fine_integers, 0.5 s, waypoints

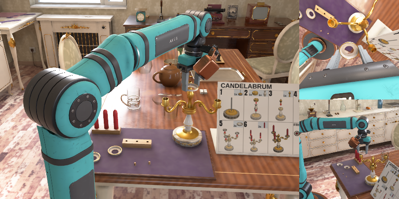R 367 -470 313, 0 1 -100, 35 -94 -1, 55. Camera -440 -2 730, 83 -31 -46, -35 -94 0
36735,-46985,31302,-30833,-5518,-51,5501

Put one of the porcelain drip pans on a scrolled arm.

34912,-58026,26900,-30889,-5635,10,4511
